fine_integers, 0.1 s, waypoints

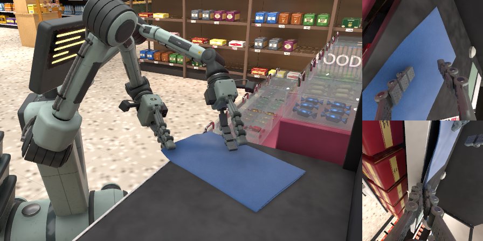R 372 -245 968, 20 -90 -40, 23 -35 91, 3. L 534 -302 983, 2 -71 -71, 2 -71 71, 64. Camera 243 -920 1350, 21 89 -41, 97 -24 -1
37235,-24528,96773,19433,3664,459,255,53411,-30186,98292,23539,303,100,6374

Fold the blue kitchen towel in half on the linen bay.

37141,-24456,96173,19460,3643,396,33,53251,-30166,98334,23535,309,83,6427
